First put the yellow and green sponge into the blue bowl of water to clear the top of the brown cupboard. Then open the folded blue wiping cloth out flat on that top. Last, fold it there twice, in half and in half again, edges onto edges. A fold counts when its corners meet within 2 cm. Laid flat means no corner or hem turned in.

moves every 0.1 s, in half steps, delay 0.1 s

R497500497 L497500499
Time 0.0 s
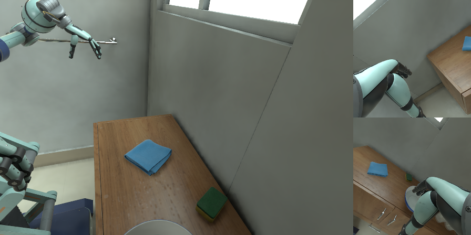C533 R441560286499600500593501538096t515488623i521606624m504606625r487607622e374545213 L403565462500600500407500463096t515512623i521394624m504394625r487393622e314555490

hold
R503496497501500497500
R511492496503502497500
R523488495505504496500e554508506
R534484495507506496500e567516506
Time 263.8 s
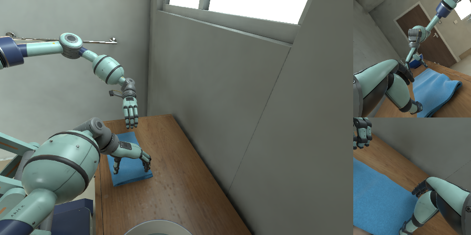C533 R476627357501600500591499540084t515499626i520597626m504598625r487596622e444576263 L463620410516585449473553580052t515488624i521421625m504421625r487420622e379557470

R503482503500472500500 L464482478536494514500e503438484
R503488501500466500500 L464482478536494514500e510442478
R503492503500464500500 L464486478536494514500e512444471
R503490503500462500500 L465484478535494512500e517438461
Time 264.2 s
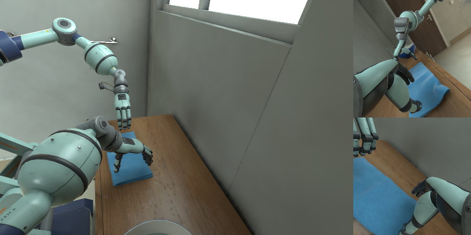C533 R477624358501600500581499559092t515494625i521600625m504600625r487601622e443574260 L456617406509596474464528589050t515486624i521421625m504421625r487420622e377542469

R503492503500462500500 L465486478533496512500e522440451
R503490503500462500500 L472486479526496510500e523450453
R503494503501464502500 L476492485521496508500e521468460
R504492505500464500500 L485494492512498505500
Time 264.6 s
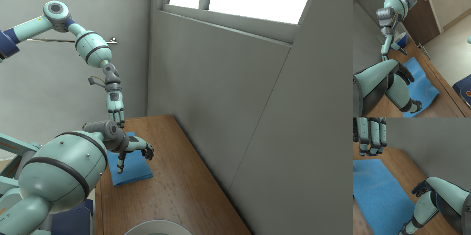C533 R478622359501600500561500579092t515493625i521600625m504600625r487601622e443572258 L449615403502600496460504591050t515486624i521421625m504421625r487420622e378526461

R504492505500462500500 L493498498505500503500
R504488507500462500500
R504490505500464500500
R504490505500464500500
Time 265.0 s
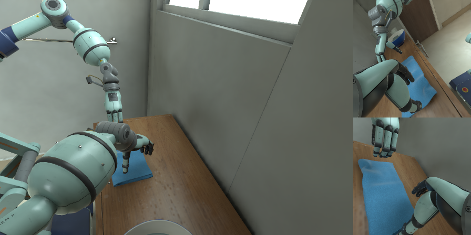C533 R480621360500600500538500592092t515493625i521600625m504600625r487601622e443571258 L448615403500600500459500591050t515486624i521421625m504421625r487420622e378522458

R502490506500462500500e514504529
R502490506500462500500e515504533
R503492503500462500500e516506537
R503492503500462500500
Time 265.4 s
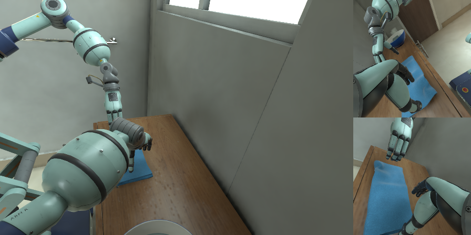C533 R481619361500600500512500599092t515493625i521600625m504600625r487601622e444570261 L448615403500600500459500591050t515486624i521421625m504421625r487420622e378522458

R504492505500464500500
R504492505500464500500
R502492506500462500500 L496498499
R501490504499464498500
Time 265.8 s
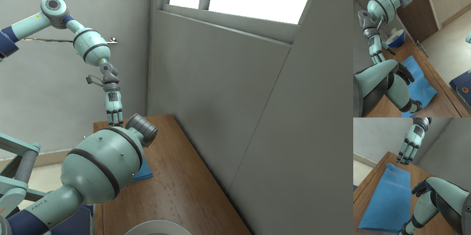C533 R483618362500600501485499599092t515493625i521600625m504600625r487601622e447572267 L448615403500600500459500591050t515486624i521421625m504421625r487420622e378522458

R501492504499466498500
R501492504500472500500
R501494502498480501500
R500496500498488501500
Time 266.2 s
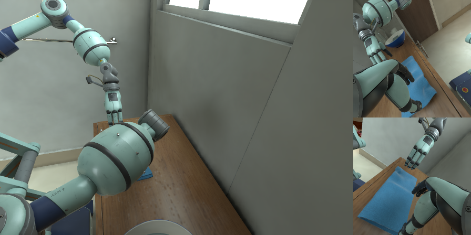C533 R484616363500600501463499593092t515493625i521600625m504600625r487601622e449572273 L448615403500600500459500591050t515486624i521421625m504421625r487420622e378522458

hold
hold
hold
hold
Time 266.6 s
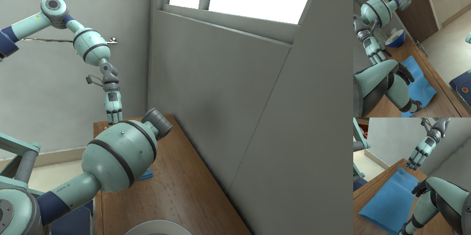C533 R484616363499600500459500591092t515493625i521600625m504600625r487601622e449572275 L448615403500600500459500591050t515486624i521421625m504421625r487420622e378522458

hold
hold
hold
hold
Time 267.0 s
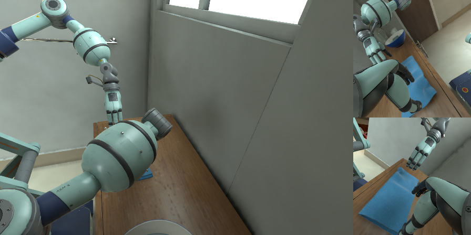C533 R484616363499600500459500591092t515493625i521600625m504600625r487601622e449572275 L448615403500600500459500591050t515486624i521421625m504421625r487420622e378522458

hold
hold
hold
hold
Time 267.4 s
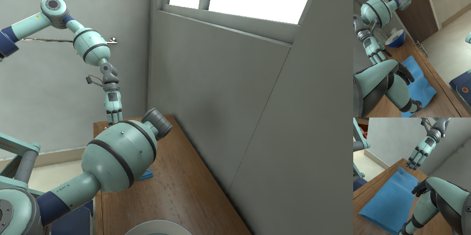C533 R484616363499600500459500591092t515493625i521600625m504600625r487601622e449572275 L448615403500600500459500591050t515486624i521421625m504421625r487420622e378522458

hold
hold
hold
hold
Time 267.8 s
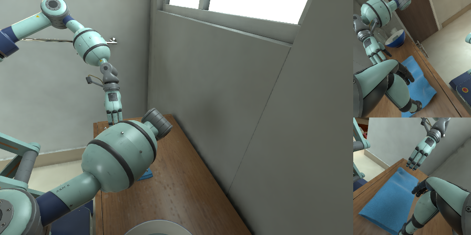C533 R484616363499600500459500591092t515493625i521600625m504600625r487601622e449572275 L448615403500600500459500591050t515486624i521421625m504421625r487420622e378522458

hold
hold
hold
hold
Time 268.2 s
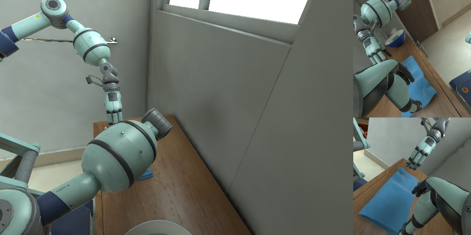C533 R484616363499600500459500591092t515493625i521600625m504600625r487601622e449572275 L448615403500600500459500591050t515486624i521421625m504421625r487420622e378522458

R492504509t500501500i500497500m500498500r500498500 L501502485500498500500t500502500i500497500m500497500r500497500e522526495
R487508519499498498500t500504500i500494500m500495500r500495500 L507508468t500505500i500494500m500494500r500494500e530530490
R482514529t500504500m500495500r500495500 L512514452t500509500i500491500m500491500r500491500e543530476
R480518536500498500500t500504500m500496500 L517516442502498499500t500511500i500489500m500490500r500490500e547526464
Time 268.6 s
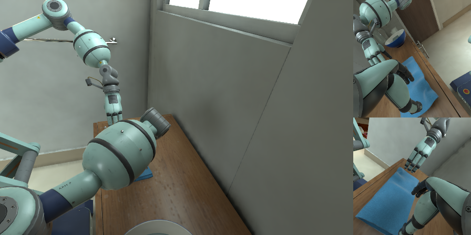C533 R482617366500600500459500591085t515496625i521595625m504597625r487597622e450573277 L450616399500600500458500591057t515489624i521417626m504417625r487416622e380524457

R476524543500496500500t500503500i500498500m500499500 L518518431t500510500i500490500m500491500r500491500e552526452
R475524548t500508501i499495501m500497500r500499500 L519520429500498500500m500494500
R477524545502498499500t500499500i500501500m500499500e507512554 L520520431499496498500e549536455
R481524538502498499500t500499499 L516520438e544546467
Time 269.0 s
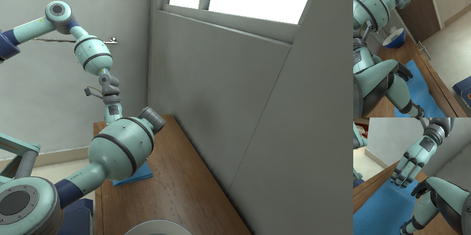C533 R478623376500600500457500590075t515502625i521591626m504594625r487595622e451575283 L454621384499600500457499590079t515500624i521406626m504406625r487406622e388525447

R484524528t500497499m500501500 L513524448e538550475
R486526521i500501500 L511528461e532554483
R490522516 L506526473e527552491
R493516511500500500500 L501522485e520544496
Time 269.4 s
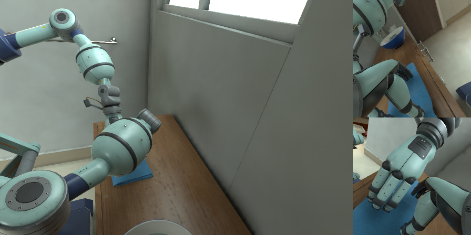C533 R476628381500600500456500590080t515500624i521594625m504594625r487595622e451577288 L457627375500600500456500590080t515501624i521406626m504406625r487406622e395530441

R495508504 L499510492e513536502
hold
hold
hold
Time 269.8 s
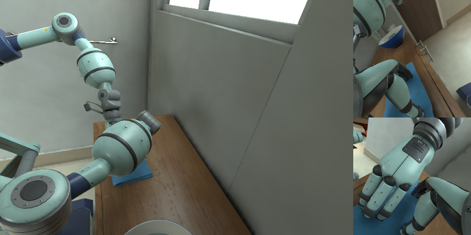C533 R475630383500600500456500590080t515500624i521594625m504594625r487595622e451578289 L458629373500600500456500590080t515501624i521406626m504406625r487406622e397534440

hold
hold
hold
hold
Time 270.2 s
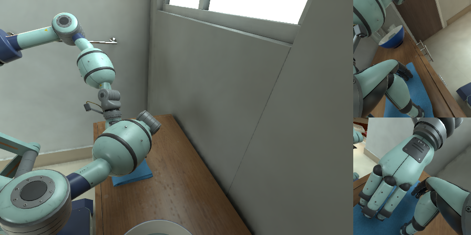C533 R475630383500600500456500590080t515500624i521594625m504594625r487595622e451578289 L458629373500600500456500590080t515501624i521406626m504406625r487406622e397534440

L497496499
hold
hold
hold
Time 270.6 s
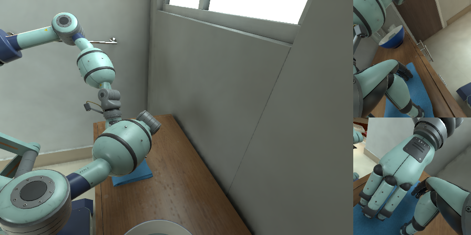C533 R475630383500600500456500590080t515500624i521594625m504594625r487595622e451578289 L458629373500600500456500590080t515501624i521406626m504406625r487406622e397533440

hold
hold
hold
hold
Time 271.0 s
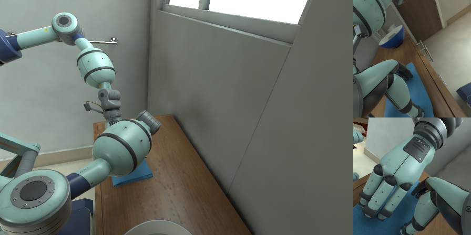C533 R475630382500600500456500590080t515500624i521594625m504594625r487595622e451578289 L458629373500600500456500590080t515501624i521406626m504406625r487406622e397533440

hold
hold
hold
hold
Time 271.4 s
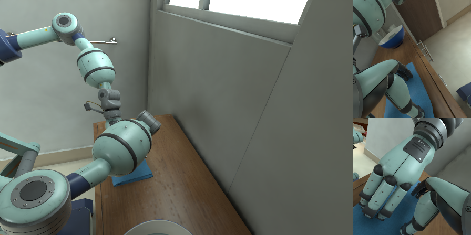C533 R475630382500600500456500590080t515500624i521594625m504594625r487595622e451578289 L458629373500600500456500590080t515501624i521406626m504406625r487406622e397533440

hold
hold
hold
hold
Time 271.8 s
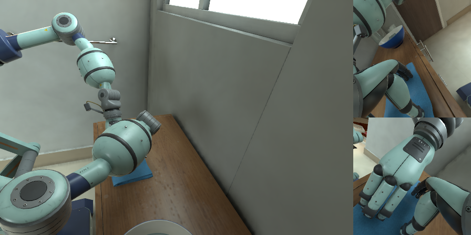C533 R475630382500600500456500590080t515500624i521594625m504594625r487595622e451578289 L458629373500600500456500590080t515501624i521406626m504406625r487406622e397533440

hold
R496508499 L496510499
R494518502 L496520499
R494520502 L496520499
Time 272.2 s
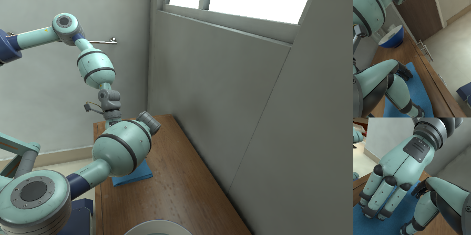C533 R475632383500600500456500590080t515500624i521594625m504594625r487595622e451578289 L458630373500600500456500590080t515501624i521406626m504406625r487406622e397534440

R498514501 L497512499
R497506499 L496506499
hold
hold
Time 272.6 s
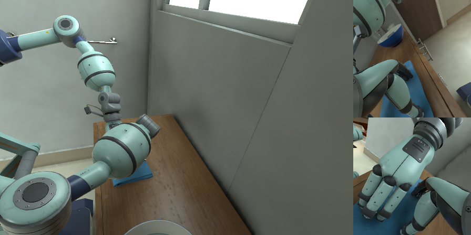C533 R475634383500600500456500590080t515499624i521594625m504594625r487595622e451580290 L458632373501600500456500590080t515501624i521405626m504406625r487406622e398536440

hold
hold
Lm500500501
R497502499 Li501501500
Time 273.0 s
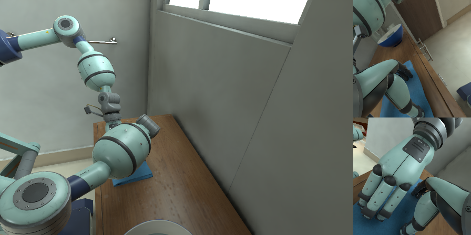C533 R475634383500600500456500590080t515499624i521594625m504594625r487595622e451580289 L458632373501600500456501590080t515501624i521405626m504406625r487406622e398536440

Rt500504500i500496500m500496500r500496500 Lt500495500i500503499m500504500r500503500
Rt500508500i500493500m500493500r500493500 Lt500492500i500506500m500507500r500506500
Rt500511500i500490500m500490500r500490500 Lt500489500i500509500m500511500r500509500
Rt500512500i500489500m500489500r500490500 Lt500488500i500511500m500512500r500510500
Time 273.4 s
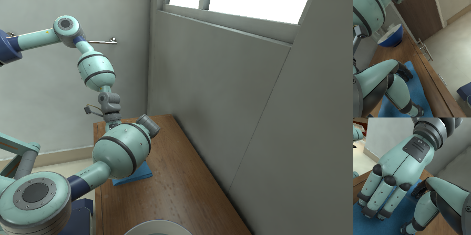C533 R475634383500600500456499590071t515503624i521590625m504590625r487590621e451580289 L458632373501600500456501590072t515496624i521409625m504410625r487410622e398536440

Rt500512500i500488500m500488500r500489500 Lt500488500i500512500m500512500r500511500
Rt500512500i500488500m500488500r500489500 Lt500488500i500512500m500512500r500511500
Rt500510500i500488500m500488500r500489500 Lt500490500i500512500m500512500r500511500
Rt500510500i500488500m500489500r500489500 Lt500490500i500512500m500512500r500511500
